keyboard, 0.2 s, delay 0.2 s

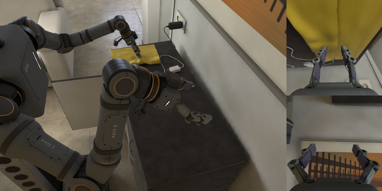R 138 406 358, 83 53 18, -22 1 98, 106. L -42 764 1085, 41 91 8, -16 -1 99, 44. Camera 1671, -1 73 69, 100 1 0

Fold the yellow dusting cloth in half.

L> s4 x26
